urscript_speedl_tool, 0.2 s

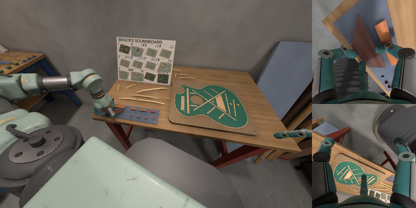R 409 305 55, 0 100 0, -99 0 13, 142, tips 0 -82 147, 71 41 147, -71 41 147. L -278 509 357, 0 100 -1, 18 1 98, 41, tips 0 37 135, 19 -16 131, -19 -16 131. Base. Head 28 50. Camera 525, 0 77 64, 100 0 0

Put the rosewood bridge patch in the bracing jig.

speedl(in_tool([0.000, 0.000, 0.000, 0.00, 0.00, 0.00]), a=5) # right
rq_move(0) # right
set_thumb([0.000, 0.000, 0.000]) # right
set_index([0.000, 0.000, 0.000]) # right
set_middle([0.000, 0.000, 0.000]) # right
speedl(in_tool([0.000, 0.000, -0.017, 0.00, 0.00, 0.00]), a=5) # left
rq_move(209) # left
set_thumb([0.000, 0.000, 0.000]) # left
set_index([-0.006, 0.000, -0.004]) # left
set_middle([0.000, 0.000, 0.000]) # left
set_base([0.000, 0.000, 0.00])
set_head([0.00, 0.00])
